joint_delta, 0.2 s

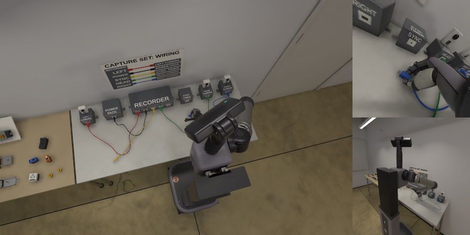R joints 68 37 59 112 9 70 -42, 414 -53 14, 10 24 -97, 92 -40 0, 8, tips 13 30 104, 20 50 105, 5 50 105, -8 34 55. Torso joints 826. Base. Camera -156 229 1514, 36 -10 -93, -24 -97 1

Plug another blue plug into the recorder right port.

R501501502502502501498492t502518493i498492496m500491496r500500498 B500500500
